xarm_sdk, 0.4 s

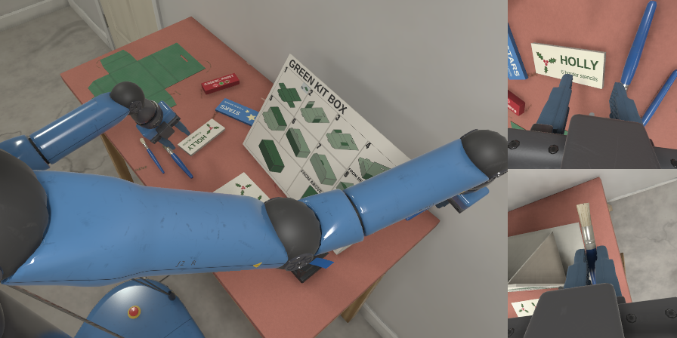R 719 -359 235, 27 12 -95, -8 -99 -15, 12. L 436 229 73, 42 0 -91, -91 0 -42, 46. Camera 164 -470 919, 36 46 -81, 79 -61 0
right.set_servo_cartesian([718.8, -359.2, 235.4, -171.0, -15.1, -7.2])
right.set_gripper_position(111)
left.set_servo_cartesian([435.7, 228.7, 73.1, -155.0, -0.1, -90.2])
left.set_gripper_position(415)

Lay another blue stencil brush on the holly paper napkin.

right.set_servo_cartesian([711.2, -359.6, 235.0, -171.3, -15.5, -5.6])
right.set_gripper_position(79)
left.set_servo_cartesian([434.3, 229.8, 73.0, -155.4, 0.2, -90.2])
